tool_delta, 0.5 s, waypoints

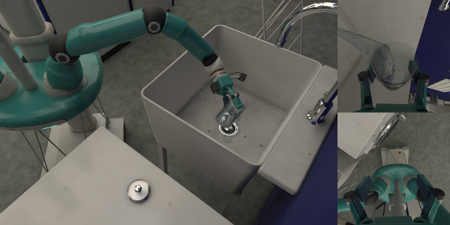R -543 336 385, 0 100 0, -99 0 -10, 96. L 218 725 559, 33 30 -89, 12 -95 -28, 67. Camera 980, -3 79 61, 100 4 0

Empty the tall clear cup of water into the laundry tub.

R500500500 L508486507495500469490
